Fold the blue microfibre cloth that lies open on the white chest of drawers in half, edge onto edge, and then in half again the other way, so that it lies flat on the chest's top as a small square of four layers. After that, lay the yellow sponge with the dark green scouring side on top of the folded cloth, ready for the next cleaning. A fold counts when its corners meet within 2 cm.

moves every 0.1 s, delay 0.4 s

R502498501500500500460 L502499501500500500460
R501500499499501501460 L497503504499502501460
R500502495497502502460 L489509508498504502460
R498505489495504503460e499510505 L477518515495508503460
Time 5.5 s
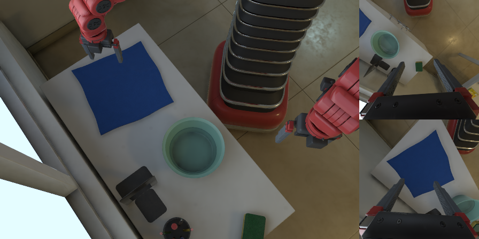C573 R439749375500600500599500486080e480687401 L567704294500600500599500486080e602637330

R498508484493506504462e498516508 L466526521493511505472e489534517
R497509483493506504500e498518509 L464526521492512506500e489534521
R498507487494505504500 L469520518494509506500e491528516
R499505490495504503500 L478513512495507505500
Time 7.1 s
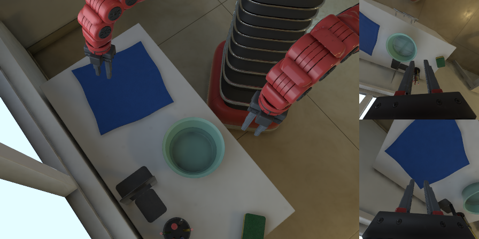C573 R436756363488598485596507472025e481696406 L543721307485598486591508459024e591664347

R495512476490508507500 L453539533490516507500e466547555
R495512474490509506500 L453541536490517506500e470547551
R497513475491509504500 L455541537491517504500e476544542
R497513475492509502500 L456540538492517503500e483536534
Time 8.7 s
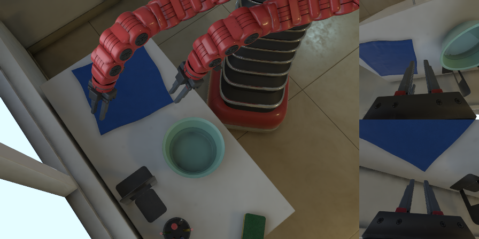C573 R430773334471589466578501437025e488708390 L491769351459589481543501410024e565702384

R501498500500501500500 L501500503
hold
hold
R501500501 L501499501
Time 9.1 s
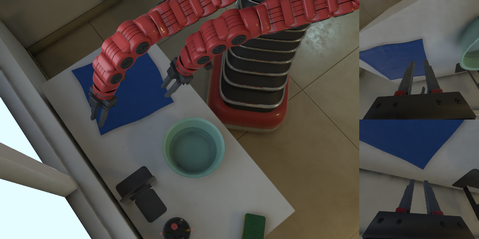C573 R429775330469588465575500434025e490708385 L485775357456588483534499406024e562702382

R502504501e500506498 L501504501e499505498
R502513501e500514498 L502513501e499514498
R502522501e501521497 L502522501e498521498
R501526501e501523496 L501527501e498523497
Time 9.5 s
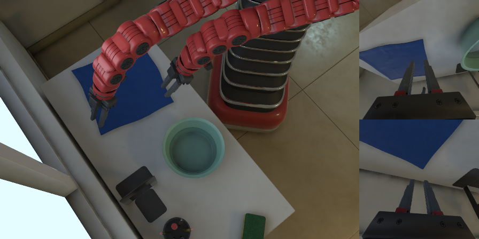C573 R429775330469588465574500433025e490708385 L485775358456588484534500406024e562702382

R501525501e500524496 L501526500e498524497
R501522501e500524498 L501523500e499524498
R501515501e499521499 L501515501e500521500
Re499513499 Le500513499
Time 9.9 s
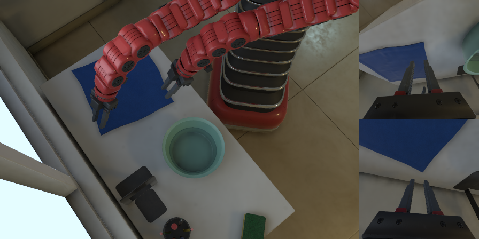C573 R429780330469588465574500433025e490712385 L485780358456588484534500406024e562706382

hold
hold
hold
hold
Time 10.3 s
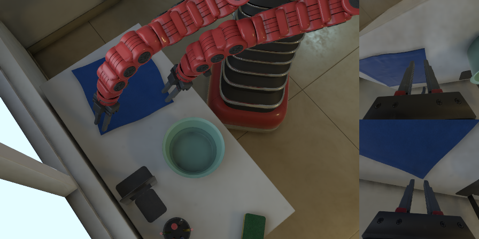C573 R429788330469588465574500433025e490720384 L484788358456588484534500406024e562714382

R502503501 L502503502
R503508501 L502507502
R504511502 L503511503
R504512502 L502511502500501500500
R504512502 L502511502
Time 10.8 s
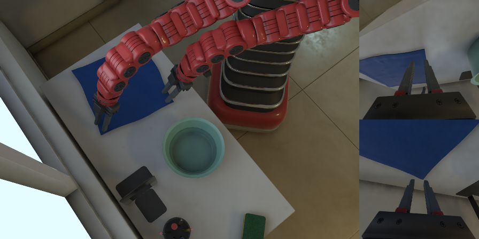C573 R429788330469588465574500433025e490721385 L485788358456588484534500406024e562715382

R504511502 L502510501
R504508501 L503507502501500499500
hold
L502501502
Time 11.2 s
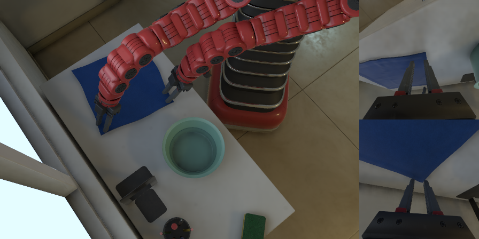C573 R429791330469588465574500433025e490723384 L485791358456588484534500406024e562716382

L502501501500500500500
hold
R501502501500500500490 L501500500500500500490
R501502501500500500490 L501500500500500500490
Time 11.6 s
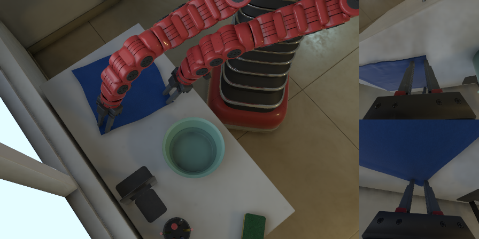C573 R430794330468588465574500433025e491724384 L485794358456589485533500406024e561717381

R501502501500500500490 L501500501500500500495
L501501501500500500504
R501502500500500499497 L502501500500500499494
L502501500500500499491
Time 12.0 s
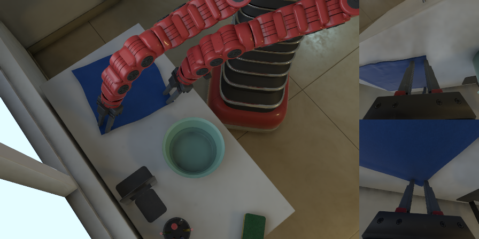C573 R430794330468588465574500433025e491724384 L485794359456588485534501406022e561717381

L502500500500500499491
L501500500500500500493
R501502500501500500494 L501500500500500500495
R501502500501500500494
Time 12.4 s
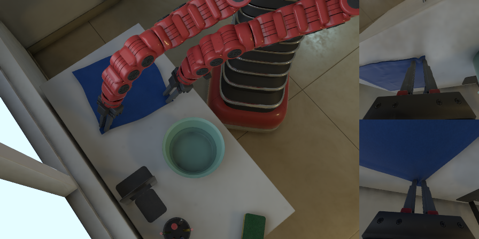C573 R430794330468588464574500433012e491725385 L485794359456588485534501406018e561717381

hold
hold
L502501501500500500490
hold
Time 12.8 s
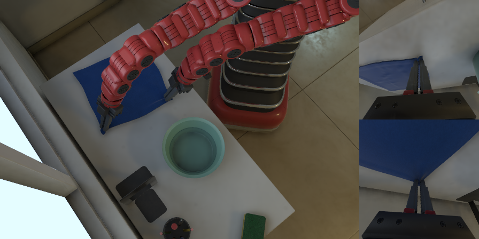C573 R430794330468588465574500433004e491724384 L485794359456589485534501406003e561716381

hold
hold
hold
hold
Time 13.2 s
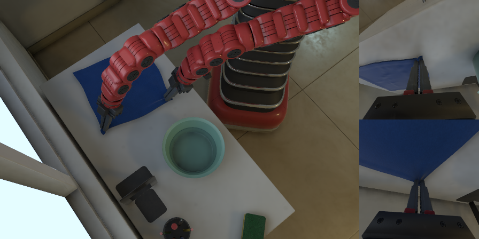C573 R430794330468588465574500433004e491724384 L485794359456588485534500406003e561717381

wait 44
R504492501498500501500 L505492502500501500500
R508481502497500502500 L508481504499501502500
R513465502496499503500 L512466506498502504500
R519454503495498504500 L515453506498501506500
R521450503494498504500 L518448505498501507500
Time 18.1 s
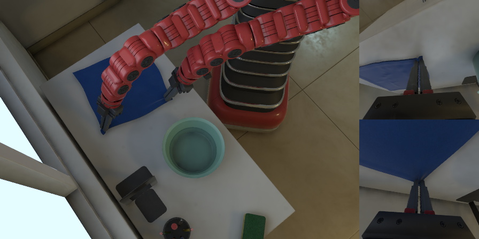C573 R430794330468588465574500433004e491724384 L485794359456588485534500406003e561717381

R522455502495498503500 L518451501498500506500
R520458500495498503500 L519456499498499505500
R520461499496498503500 L519460499497499504500
R521457498495498503500e499491518 L521459500497500504500
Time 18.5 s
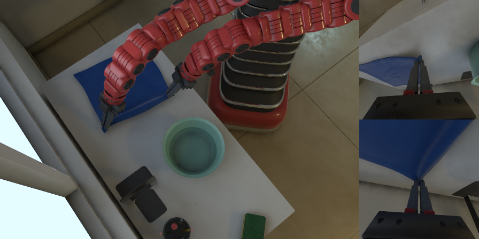C573 R433786330465586462574501433004e492725393 L488786360452587485531500405003e567718388

R524455497495497503500e500495510 L523457500497500504500e501495528
R525454496494497503500e500490512 L524456499497501504500e501498521
R525454496495498503500e500485510 L523455498497501505500e502501512
R526456494495498503500 L522455497497501505500e502501505
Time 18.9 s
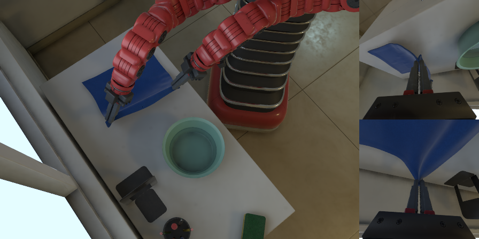C573 R440772331462582457576501435004e492721402 L493771361446582484531502405003e570715403

R527457492495498503500 L522455497498501506500e503497502
R527457492495497503500 L522454496498502506500
R527456492495497503500 L523454496498502506500e502484501
R528455492495497504500e500481498 L523455496498502505500e501480501
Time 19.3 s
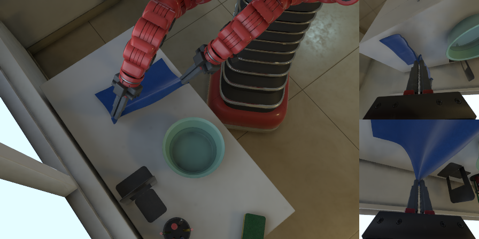C573 R447758329460578452577500436004e492718407 L500758360441579482530501405003e571714411

R527456493495498503500e499479497 L523455496498501505500e499474502
R527456492495498504500 L523455495498501505500e499473501
R527459492495498503500 L523458496498501505500e498474499
R525463494496498503500e499481493 L521463497499502505500e499475498
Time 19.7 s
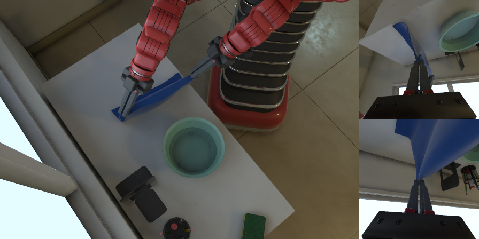C573 R456744327458574447579500438004e492713408 L508744358436574481529501404003e572712412

R519469495 L517469497499501504500e498478498
R512479497498499502500 L511480499e498483499
R506489499
hold
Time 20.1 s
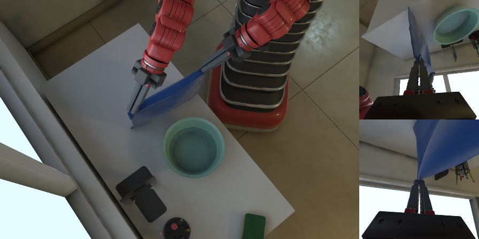C573 R464731324456569442580500440004e492707407 L515730357431570480528500404003e572704413

hold
hold
hold
hold
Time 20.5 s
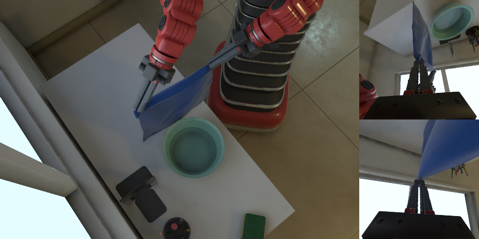C573 R469723322456566440581500441004e492703405 L519723356429568481527500404003e572698413

R502498502 L503498501
R503497502 L503497501
hold
hold
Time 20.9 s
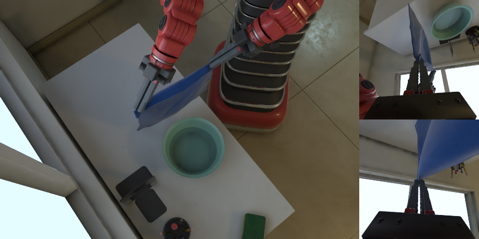C573 R469723322456566440581500441004e492702405 L519722356429568481527500404003e571698413

hold
hold
hold
hold
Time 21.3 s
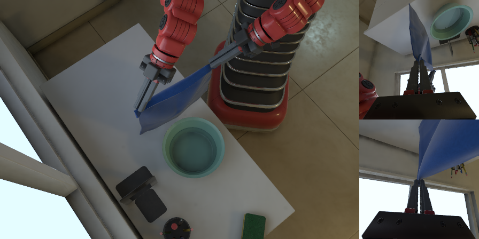C573 R469723323456566440581500441004e492702405 L519722356429568480527500404003e571698413

hold
hold
hold
hold
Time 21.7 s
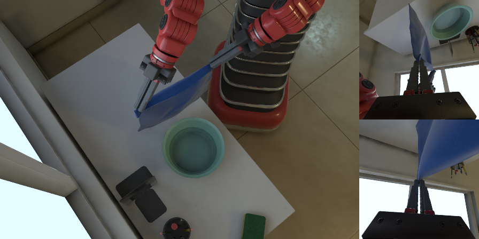C573 R469723323456566440581500441004e492702405 L519722356429568480527500404003e571698413

hold
hold
hold
hold
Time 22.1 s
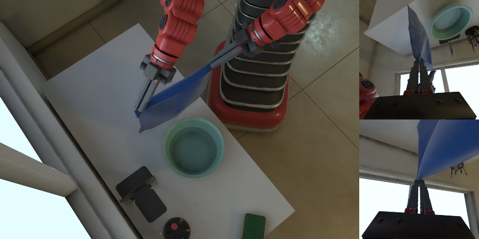C573 R469723323456566440581500441004e492702405 L519722356429568480527500404003e571698413

hold
hold
hold
hold
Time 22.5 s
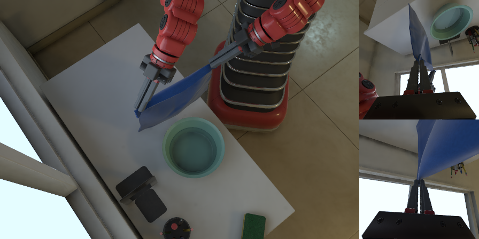C573 R469723323456566440581500441004e492702405 L519722356429568480527500404003e571698413

hold
R497507507502500498500e497498507 L497507507501501498500
R492516513504500497500e495500512 L492517514501501496500e500510508
R485528522507500495500 L486528522502500492500e499520512
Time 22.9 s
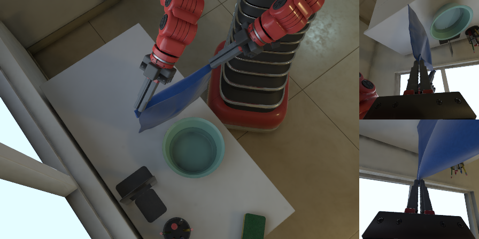C573 R469723323456566440581500441004e492702405 L519722356429568480527500404003e571698413

R481536528508499494500 L483536528502500491500
R479540531507498495500 L481541532502502491500
R479541532505496496500 L480543534502505494500
R480542532503493498500e501527533 L480542534501507497500
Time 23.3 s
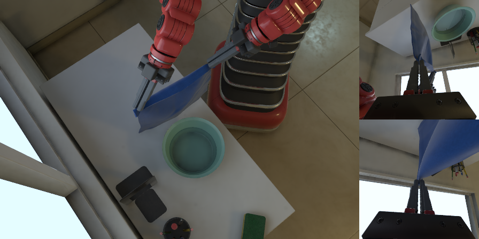C573 R468726325457569442581500441004e492702407 L518725358431570482526501403003e571699413

R480543533502491499500e504535533 L481543533501509499500e510528511
R481543532501490500500e506535532 L482543534501510500500e510529509
R481543532500490500500 L482542532500510500500e510532505
R484543527501492500500 L485543528500509499500e509531502
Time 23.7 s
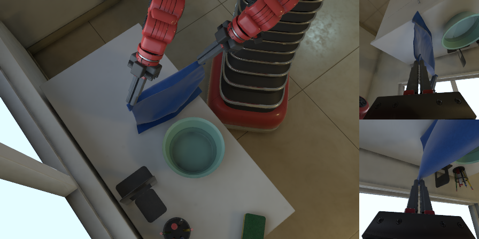C573 R461739334463576446582500443004e490706415 L511739368437577485524500403003e571706419

R487541522503494499500 L488542522500506497500e506527499
R492538515504497499500 L492539517501504496500
R495534510505499498500 L496534511501502495500
R499523506 L499524506501501496500
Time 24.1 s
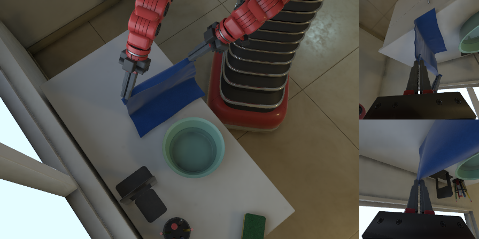C573 R454754344470577443588499453004e492717425 L505753378437578492514500401003e574714422

R500512504
hold
R501499501501500501500
hold
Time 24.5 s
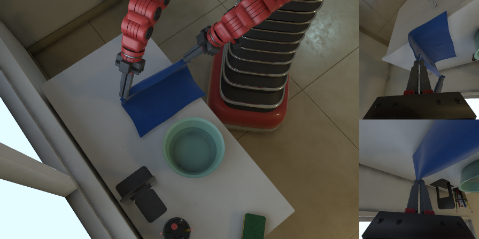C573 R451767349474580446590500456004e493722429 L502766383441581495509500400003e576722422

hold
R505504493502502499500 L504505495500499498500
R509511485503504498500 L507511489500497497500
R514519475506506497500 L512520480501495495500
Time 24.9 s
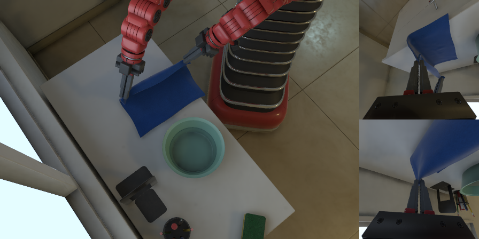C573 R451769350474581447590500456004e493723429 L502768383442581495510501400003e576723421

R517524470507507496500 L515526474501494493500
R518525471507507496500 L516527474501494493500
R516524475506506497500 L515525476501495494500
R515521479505505498500 L514523480501495495500
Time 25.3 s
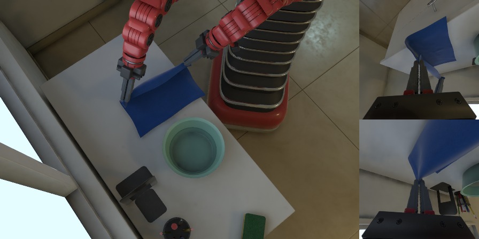C573 R452771347474582449589500454004e493724426 L503770381444582494512500401003e575724420

R514520482504505499500 L513522483501495496500
R514521483503505499500 L512521484501495496500
R513521484503505499500 L512520484500496497500
R512520485503504499500 L512520484500496497500
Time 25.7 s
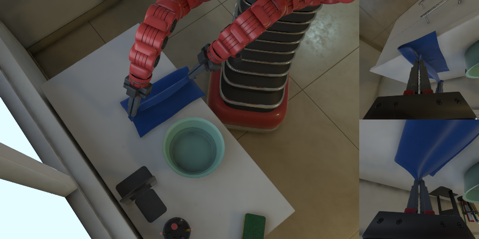C573 R457780337474587457585500448004e495727413 L507779372450586492518501402003e576727414

R511518487503504498528 L512519486500496497529
R508512491 L509513491
hold
L502500499
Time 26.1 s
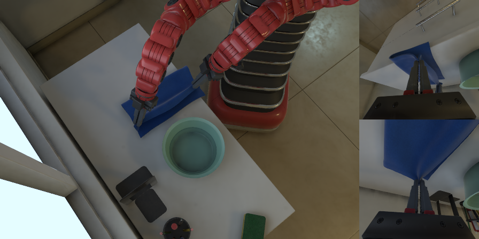C573 R461787331474589462582500443004e499730404 L510787367455589490523501403003e576730409

hold
hold
hold
hold
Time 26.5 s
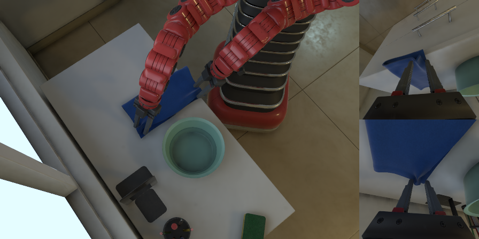C573 R463791328474590465581500441032e501732398 L513791364457590489525500403032e577732407

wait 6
R501488501 L502489502497501500500
R500476502500499501500 L503480503493504501524
R495461509499497501500 L504473505488507501500
R488453519499496500500 L505473508484509501500
R478454532499494500500 L504477507480511501500
